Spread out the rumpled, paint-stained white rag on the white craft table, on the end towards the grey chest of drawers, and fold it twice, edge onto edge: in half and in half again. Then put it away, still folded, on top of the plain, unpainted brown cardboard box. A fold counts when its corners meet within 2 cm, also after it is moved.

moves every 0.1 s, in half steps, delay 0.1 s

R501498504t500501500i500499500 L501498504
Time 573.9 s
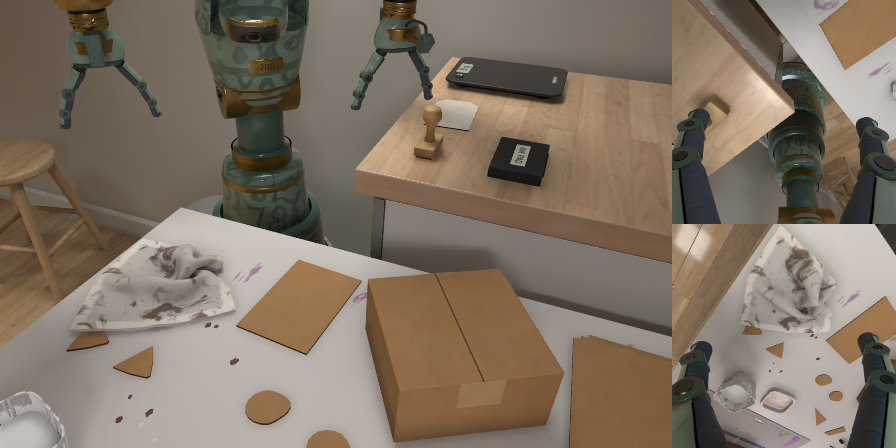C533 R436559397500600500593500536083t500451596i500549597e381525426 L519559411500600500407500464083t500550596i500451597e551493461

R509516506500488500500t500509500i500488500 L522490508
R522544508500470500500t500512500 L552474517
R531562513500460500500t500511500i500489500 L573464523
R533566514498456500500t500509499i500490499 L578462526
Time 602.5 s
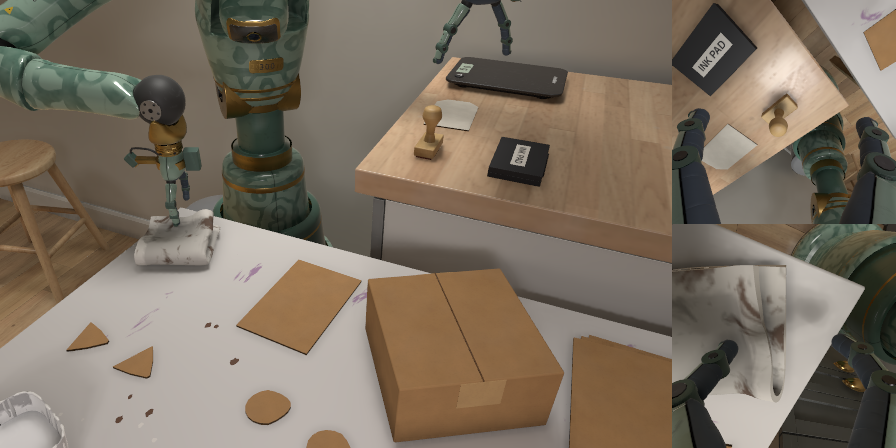C533 R442608427500600505500495600056t500467596i500534597e381554436 L544547419500600500407500464083t500550596i500451597e563494479

R499490529494500499500
R499476508484500499500
R499464486474500501500
R499468460472500501500
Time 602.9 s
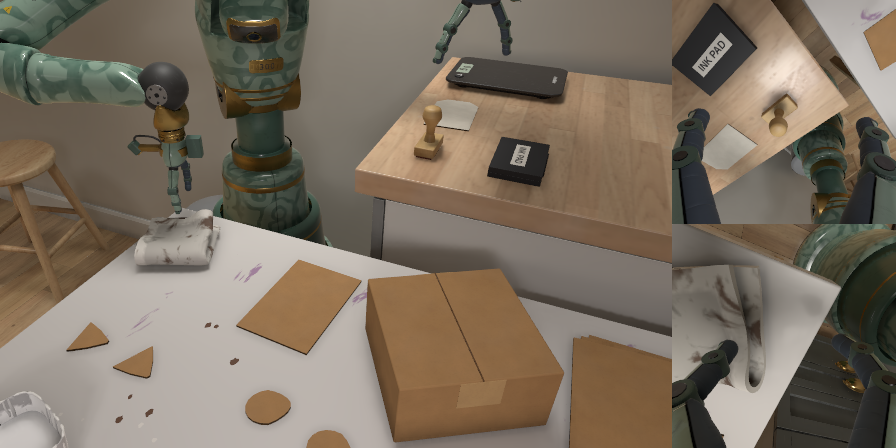C533 R442604430500600497500503600056t500467596i500534597e380554437 L544547419500600500407500464083t500550596i500451597e563494478

R498482447476500500500
R499492464486500501500
R499496486
hold
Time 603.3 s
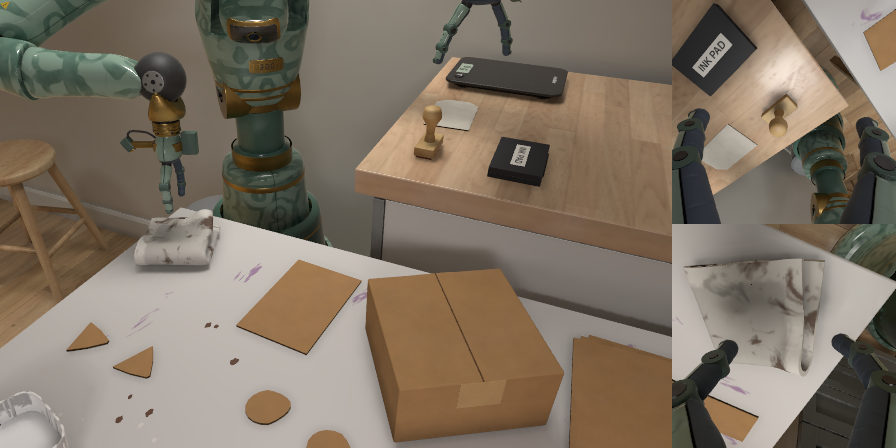C533 R442601421500598483500517598056t500467596i500534597e380552436 L544547419500600500407500464083t500550596i500451597e563494478

hold
hold
hold
R501500504
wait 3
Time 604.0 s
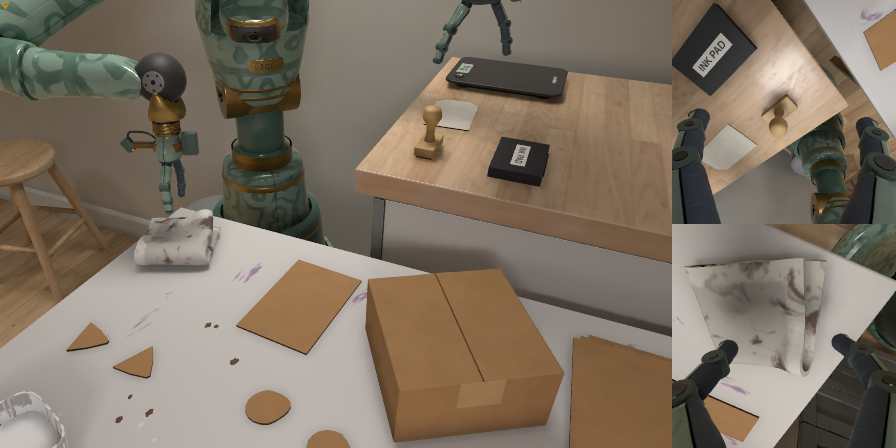C533 R442601421500598483500517598056t500467596i500534597e380552436 L544547419500600500407500464083t500550596i500451597e563494478

R499530504t500506500i500496500
R499558504
R501560504t500505500i500496500
R500546502i500496500
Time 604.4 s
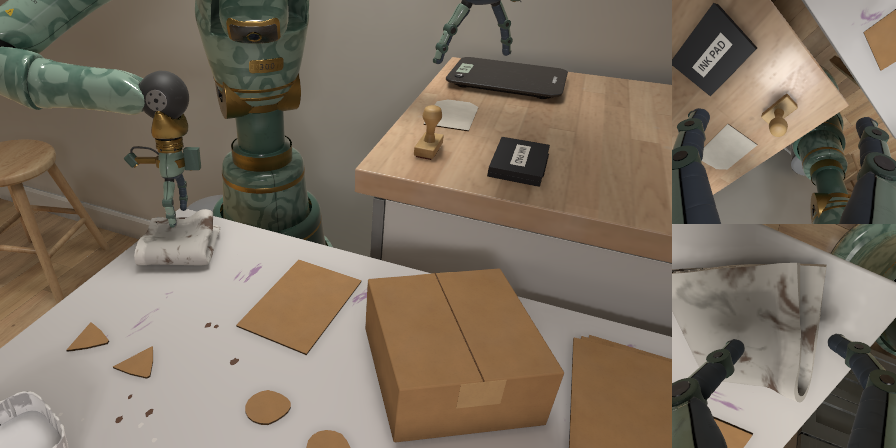C533 R442609421500599483500517599048t500472596i500531597e381555437 L544547419500600500407500464083t500550596i500451597e563494478

R500526502i500495500
R500508500t500495500
Ri500495500
R500500498i500495500
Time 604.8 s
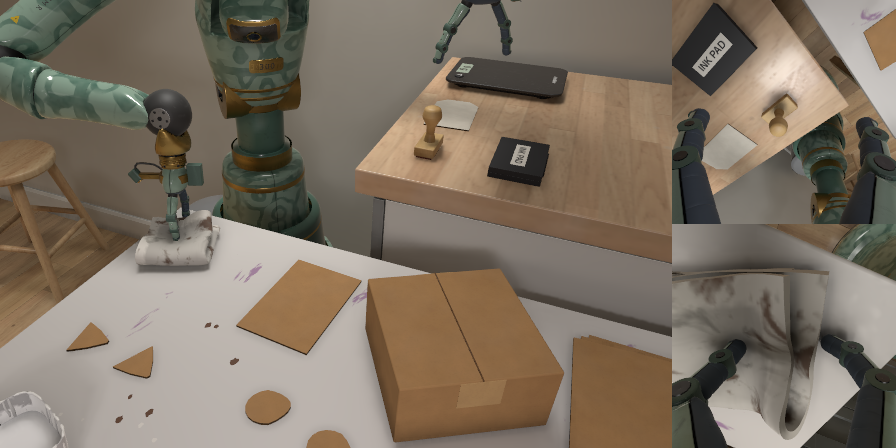C533 R442614421500598483500517598045t500471596i500526597e382557439 L544547419500600500407500464083t500550596i500451597e563494478

R500500498i500495500
R500500498i500495500
R500500498i500495500
Ri500495500
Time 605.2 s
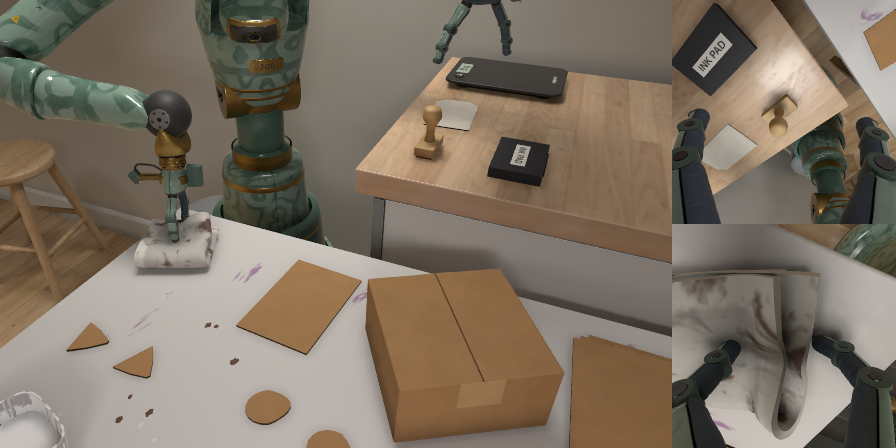C533 R442614421500598483500517598042t500468596i500521597e382557438 L544547419500600500407500464083t500550596i500451597e563494478

R500498498i500494500
Ri500494500
R498500498i500494500
Ri500494499
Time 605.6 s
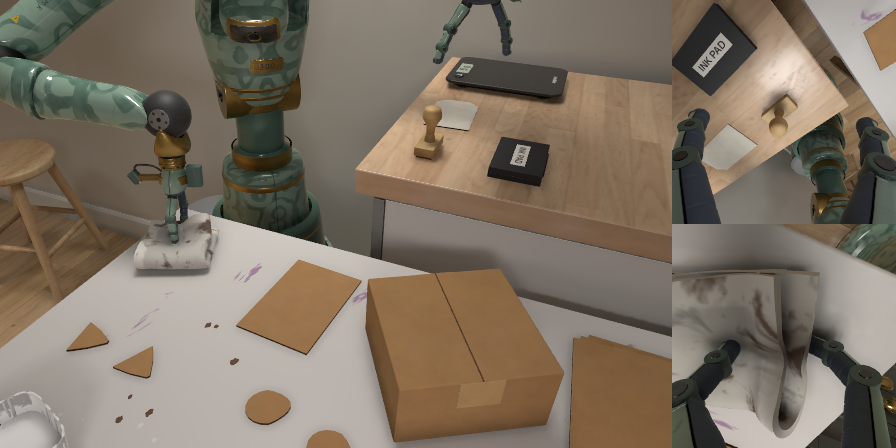C533 R442614420500598483500517598036t500468596i500515597e382557438 L544547419500600500407500464083t500550596i500451597e563494478

R500500498i500494499
Ri500494500
hold
R500500500i500496500
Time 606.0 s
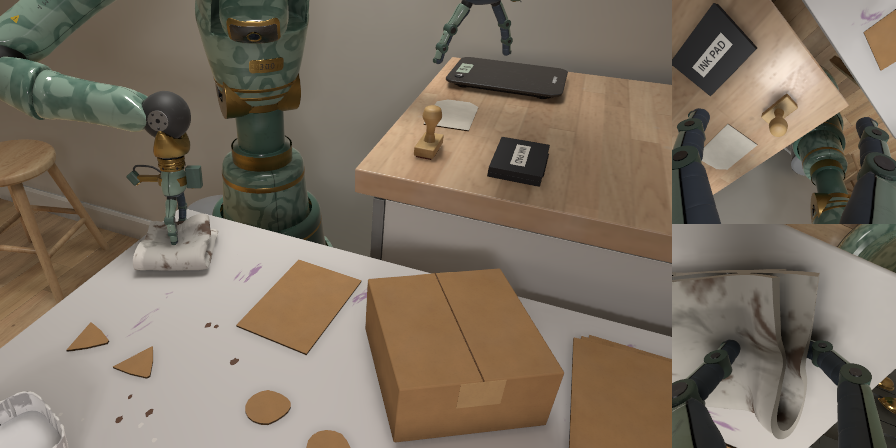C533 R442614420500598483500517598030t500468596i500509597e382557438 L544547419500600500407500464083t500550596i500451597e563494478

R500500498i500495500
Ri500495500
R500500498i500495500
Ri500494500
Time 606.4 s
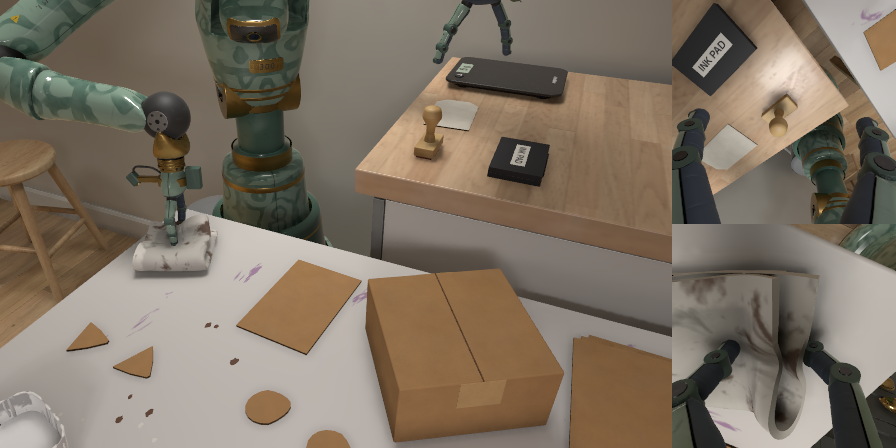C533 R442614419500598483500517598025t500468596i500504597e382557438 L544547419500600500407500464083t500550596i500451597e563494478

R500498498i500494499
Rt500506500i500494497e501494494
R500500498t500514499i500486491
Rt500521497i500480485
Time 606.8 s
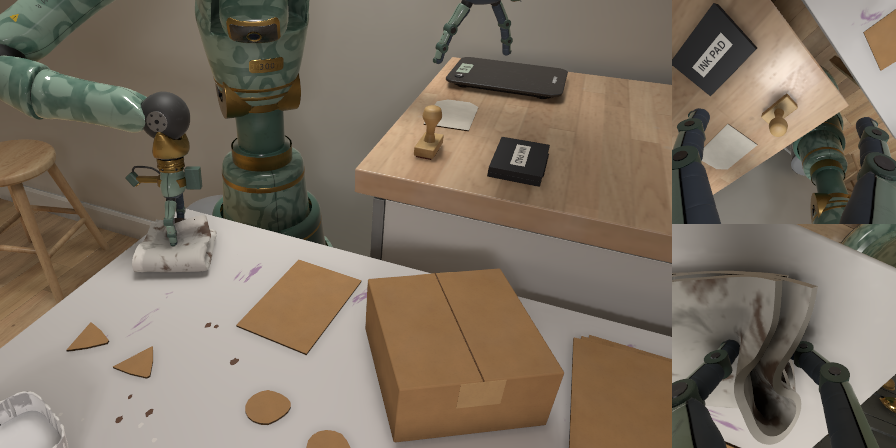C533 R442614418500598483500517598019t500469596i500499596e382557437 L544547419500600500407500464083t500550596i500451597e563494478

Rt500520496i500481485
Rt500518496i500483488
hold
hold
Rt500518495
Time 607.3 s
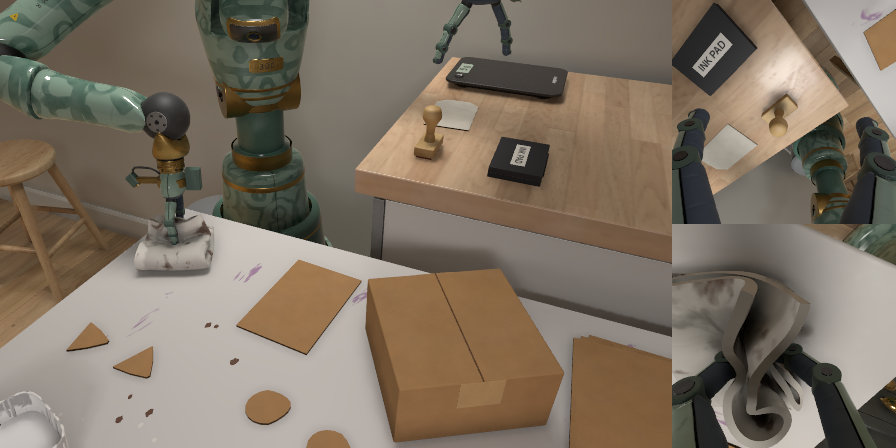C533 R442614418500598482500518598006t500475596i500492593e382556437 L544547419500600500407500464083t500550596i500451597e563494478

Ri500485488
R498486500496500499500
R499460496486498499500
R501438492478496500500
R506428489474496501500
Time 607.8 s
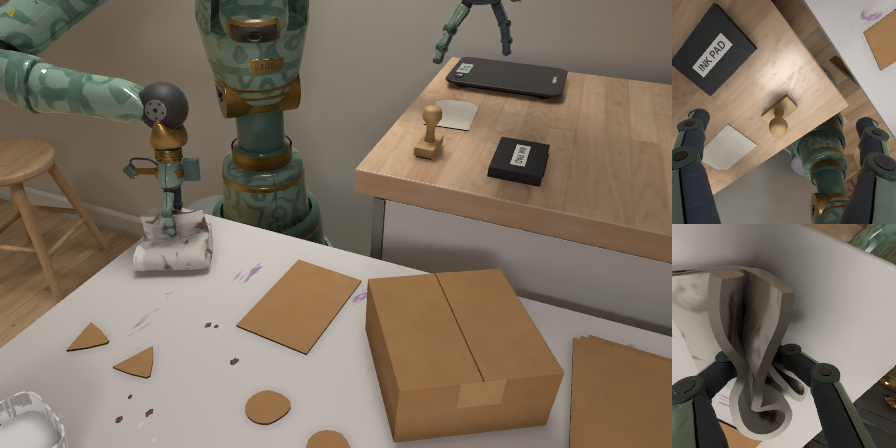C533 R442608417501597476499524597005t500476596i500491592e381555437 L544547419500600500407500464083t500550596i500451597e563494478

R519428480475494498500
R543430468477490498500
R563434456477486498500
R578440449479484498500
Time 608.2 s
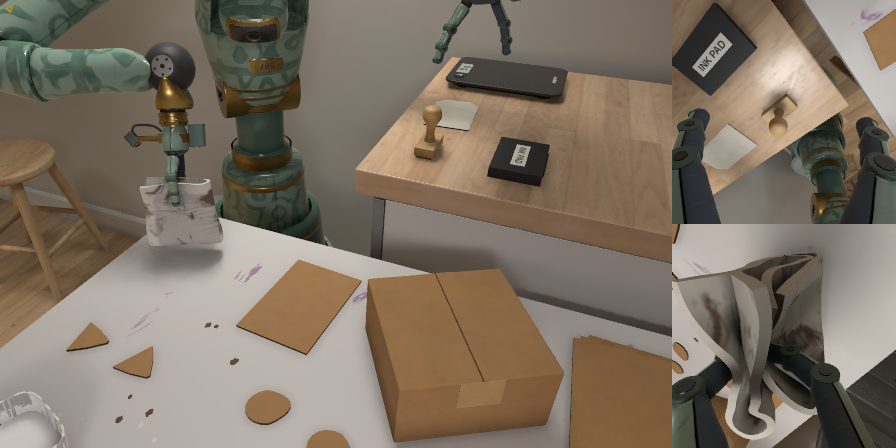C533 R449593411503591459494541591004t500476596i500491592e383554434 L543547419501600500407500464083t500550596i500451597e563494478

R586444446479484498500
R587446443481484497500
R587450443481484497500e580500451
R589456441481484495500e579492455
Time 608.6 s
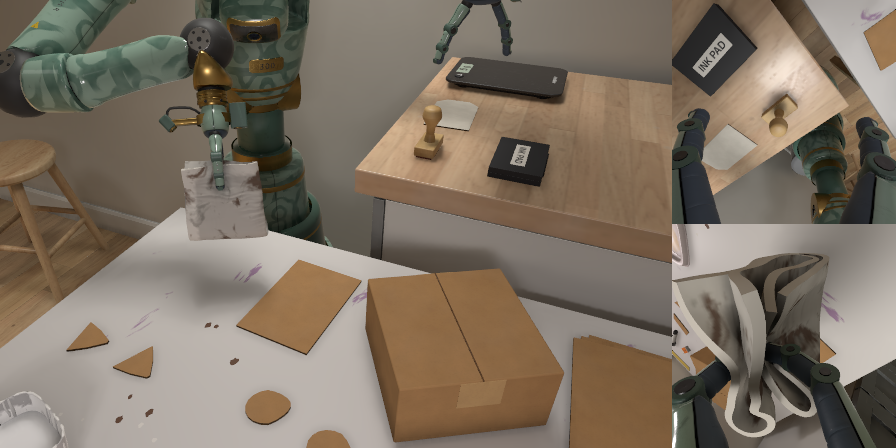C533 R467582399510585448484553583004t500476596i500491592e399559424 L544547419500600500407500464083t500550596i500451597e563494478

R590466439481486495500
R592480436483488495500i500486490
R592492434485488495500
R591500432487488494500
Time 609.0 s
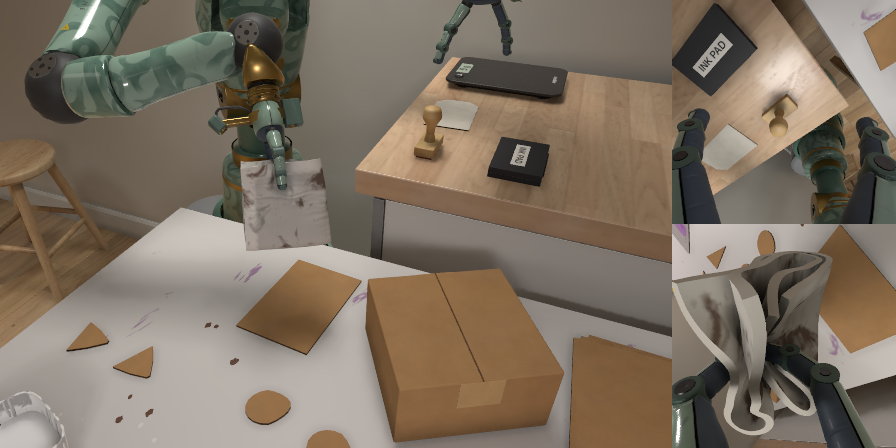C533 R487576385519577439478564574004t500475596i500490591e416557416 L544547419500600500407500464083t500550596i500451597e563494479

R591504432487490494500
R594506434487490494500e581470485
R593506432487488494500e582452483
R591506430487488494500e590452492
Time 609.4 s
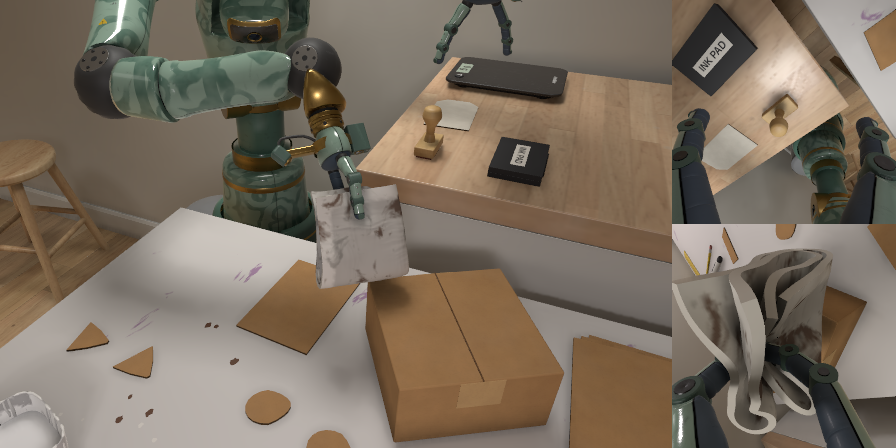C533 R508577370527570434475572565004t500475596i500490592e432554413 L544547419500600500407500464083t500550596i500451597e563494479

R584506436487490496500e594458503
R571506444489492496500e594460511
R562506450491494496500e598466527
R546514463493494497500e592478536
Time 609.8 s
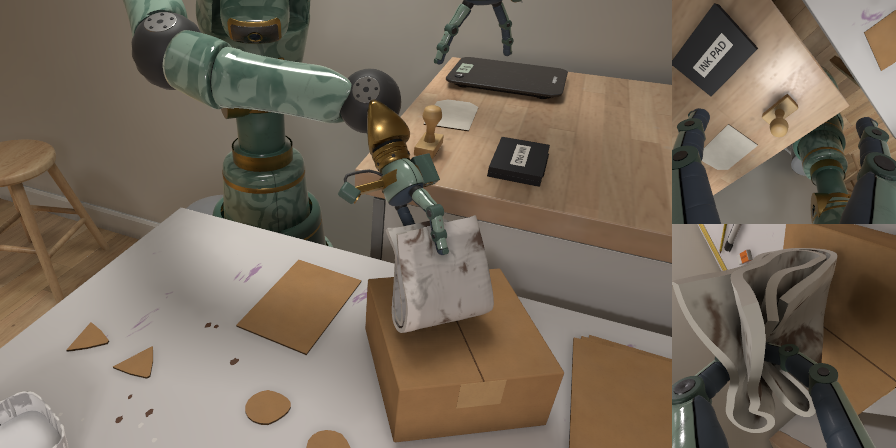C533 R526578357534563430473577557004t500475596i500490591e451545413 L544547419500600500407500464083t500550596i500451597e563494479

R526530485496496499500e570496538
R505538503502498502500
R489536518509500506500
R482530526516500507500
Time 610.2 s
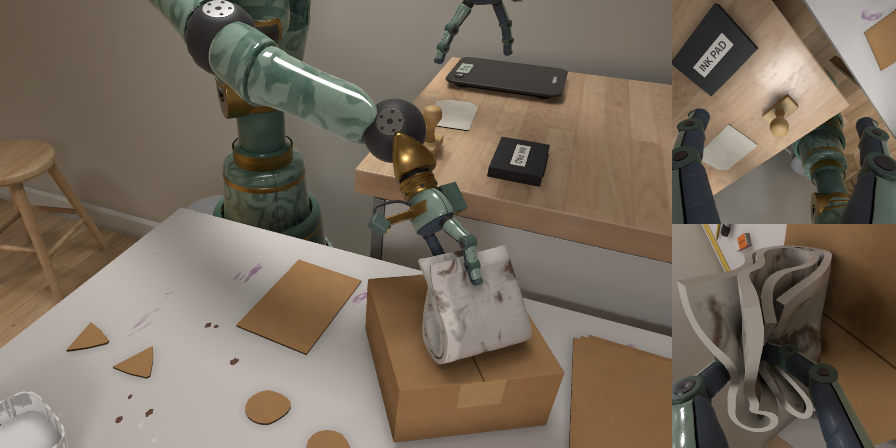C533 R531585354535563431471577556004t500475596i500490591e466543420 L544547419500600500407500464083t500550596i500451597e563494479

R481524528520500509500
R486514523516500507500
R490504514507500505500
R493500505i500486489
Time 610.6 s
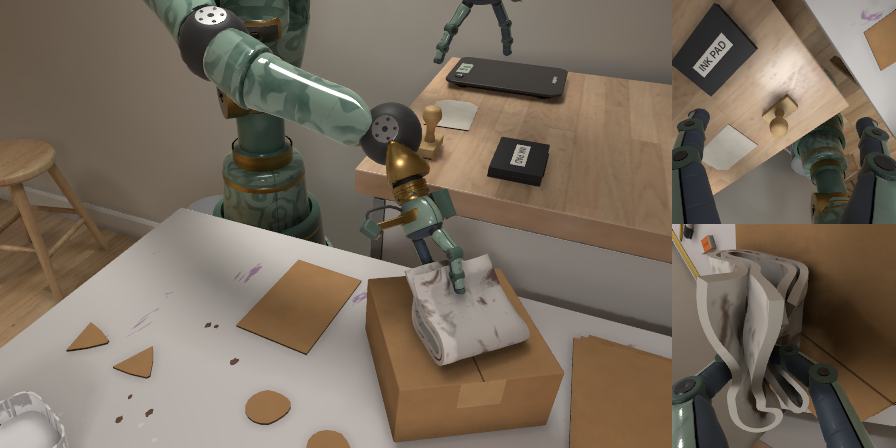C533 R529590358532573439467569564004t500475596i500490592e464544419 L544547419500600500407500464083t500550596i500451597e563494479

hold
hold
hold
R492500512504500501500
R488502521509500504500
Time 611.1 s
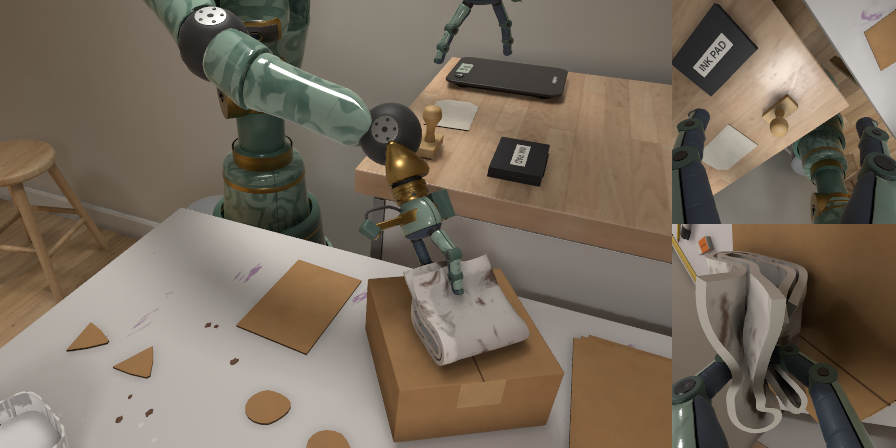C533 R529590358531573439466569565004t500475596i500490592e463544419 L544547419500600500407500464083t500550596i500451597e563494479

R484502525511500506500
R484502525509500504500
R489500516507500503500
hold
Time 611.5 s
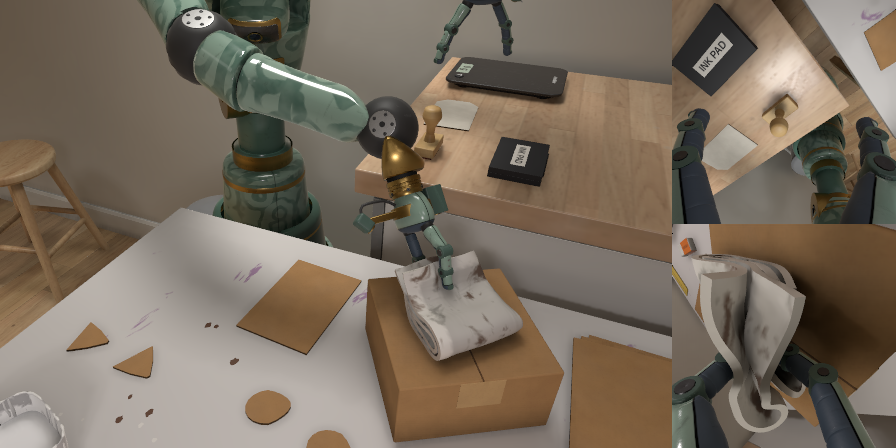C533 R527591362528578444464563569004t500475596i500490592e460545417 L544547419500600500407500464083t500550596i500451597e563494479

hold
hold
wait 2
R492496503
hold
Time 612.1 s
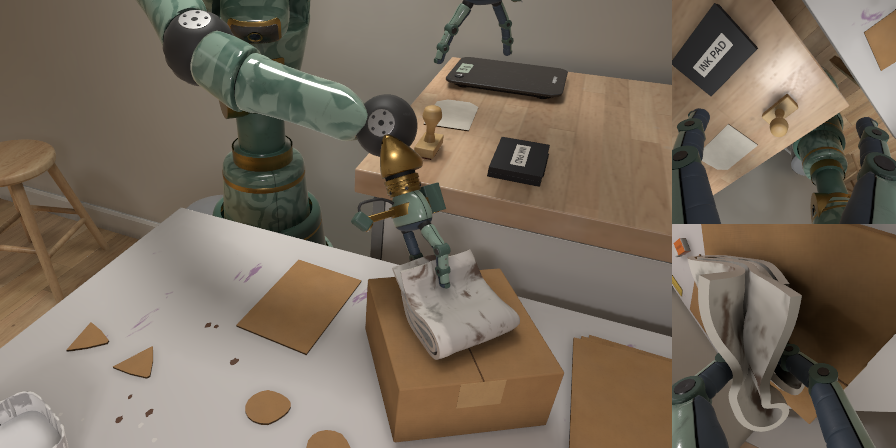C533 R526591363528579445464561570004t500475596i500490592e459545417 L544547419500600500407500464083t500550596i500451597e563494479

hold
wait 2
Rt500499500i500498497
Rt500490500i500511502
Rt500491500
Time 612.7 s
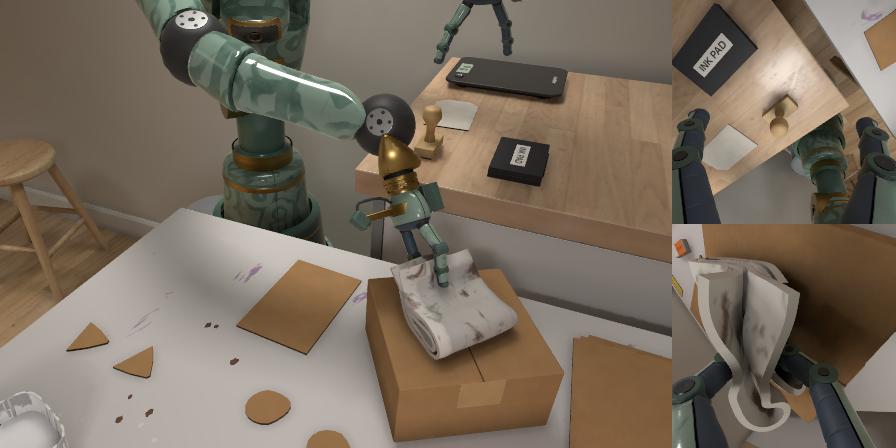C533 R526591363528579445464561570006t500473596i500491592e459545416 L544547419500600500407500464083t500550596i500451597e563494479

Ri500512503
Ri500514503
Ri500515503
Ri500513502
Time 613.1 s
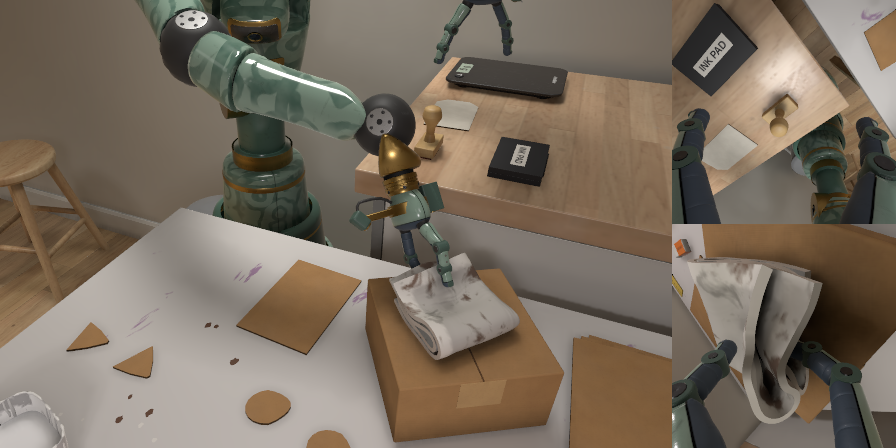C533 R526591363528579445464561570028t500466596i500505595e459545416 L544547419500600500407500464083t500550596i500451597e563494479

Ri500509501
hold
hold
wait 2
R490496514
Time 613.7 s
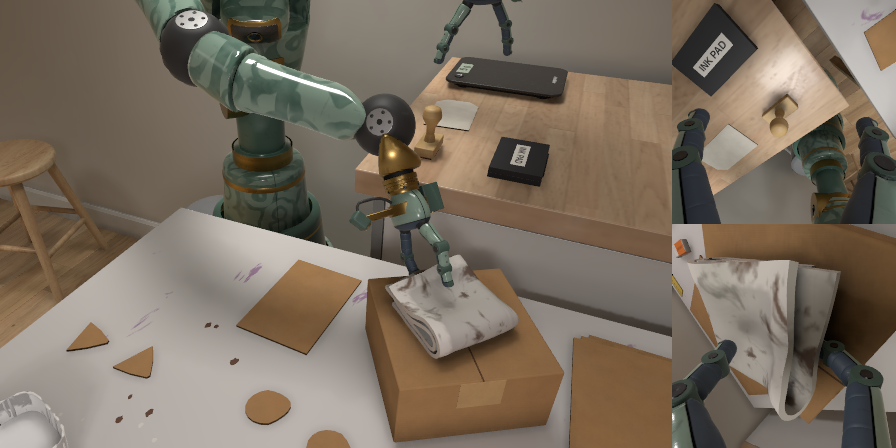C533 R526591363528579445464561570039t500466596i500516597e459545416 L544547419500600500407500464083t500550596i500451597e563494479

R485494527
R479494532
R481494530
R483492530
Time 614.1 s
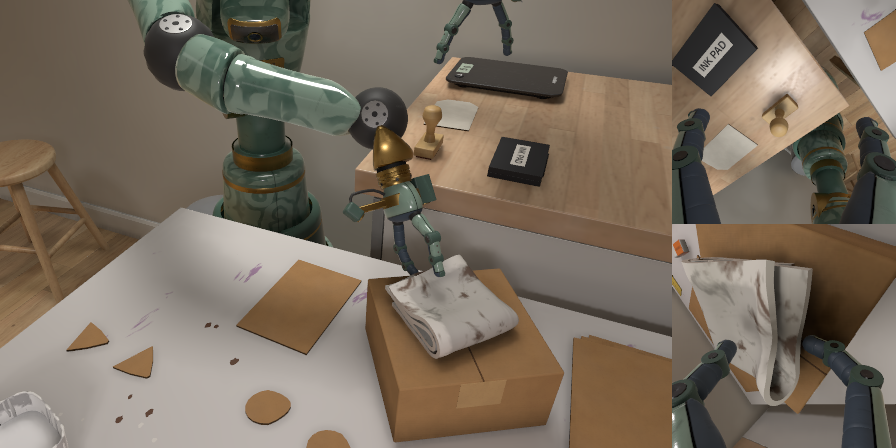C533 R524590367528579445464561570039t500466596i500516597e453546414 L544547419500600500407500464083t500550596i500451597e563494479

R483486532
R478470537
R475452541
R475438543
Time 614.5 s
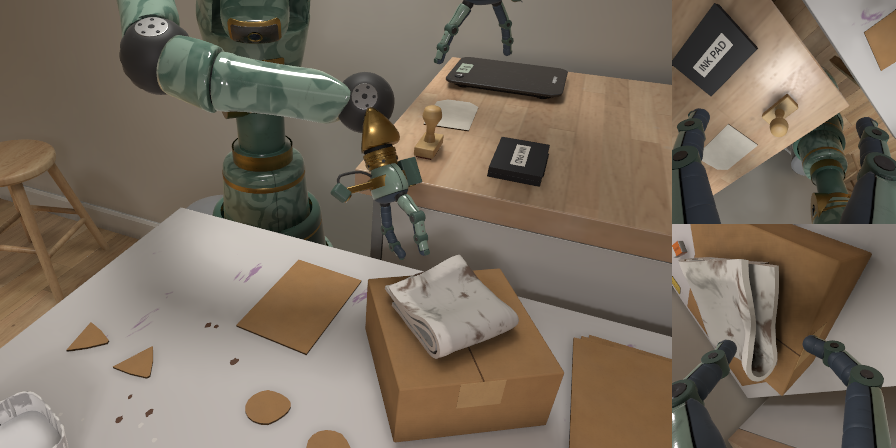C533 R520587374528579445464561570039t500466596i500516597e447546412 L544547419500600500407500464083t500550596i500451597e563494479

R477432543
R479430540
R480434536
R486458525
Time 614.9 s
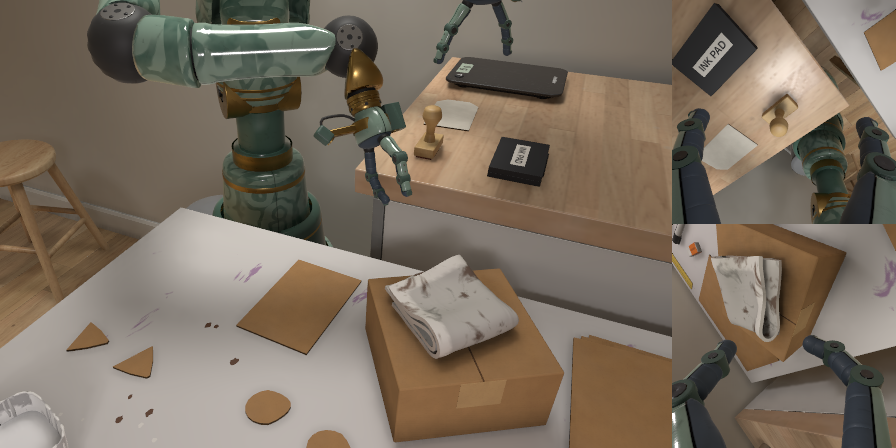C533 R516574383528579445464561570039t500466596i500516597e440541409 L544547419500600500407500464083t500550596i500451597e563494479

R492484510
hold
hold
hold
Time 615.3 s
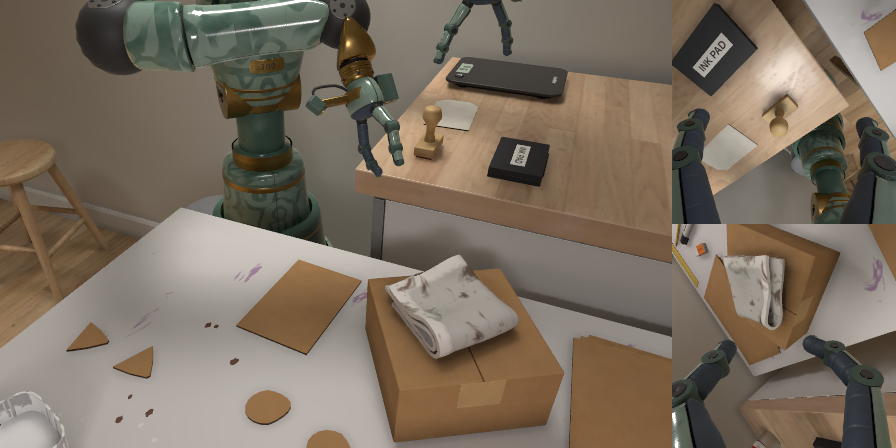C533 R514568385528579445464561570039t500466596i500516597e439539408 L544547419500600500407500464083t500550596i500451597e563494479

R498498502
R500498502
R502498502
hold
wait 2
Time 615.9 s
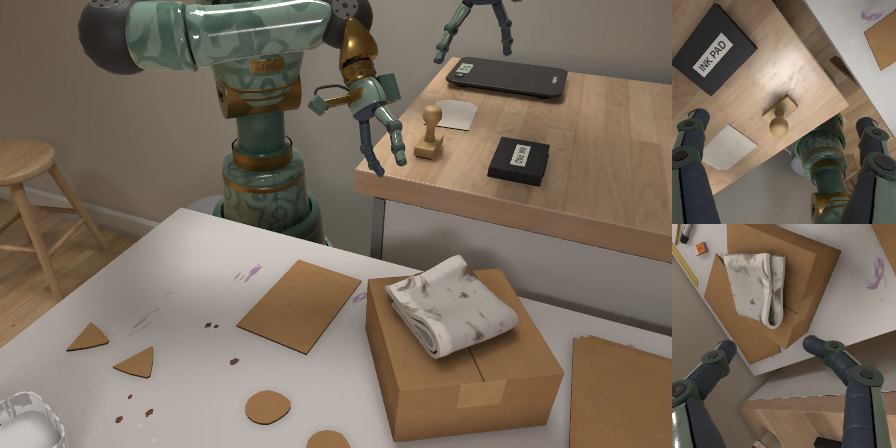C533 R515568385528579445464561570039t500466596i500516597e440539408 L544547419500600500407500464083t500550596i500451597e563494479

hold
hold
hold
hold
